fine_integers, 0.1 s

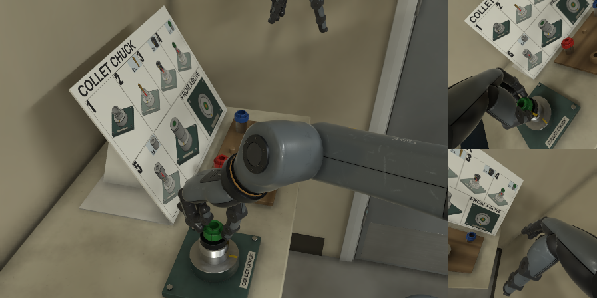R 606 -34 250, 0 0 -100, 100 0 0, 96, tips 17 -13 122, 29 106 124, 6 107 125, -18 107 121. L 492 457 97, 0 0 -100, -100 0 0, 26, tips 17 -26 123, 25 -68 124, 6 -68 124, -14 -43 56. Camera 212 841 588, 46 -67 -59, -83 -56 -1
60619,-3366,24975,-22212,-22214,8,9600,1682,-1267,12194,2905,10594,12350,560,10698,12462,-1797,10677,12109,49158,45665,9739,-22142,22214,13,2575,1686,-2583,12313,2546,-6820,12432,560,-6798,12402,-1358,-4299,5605

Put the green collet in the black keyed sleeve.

60610,-3384,24981,-22209,-22213,10,9600,1682,-1267,12194,2905,10594,12350,560,10698,12462,-1797,10677,12109,49173,45676,9419,-22152,22203,6,1132,1790,-3888,11994,2456,-6025,12233,560,-6160,12192,-1339,-4309,5607
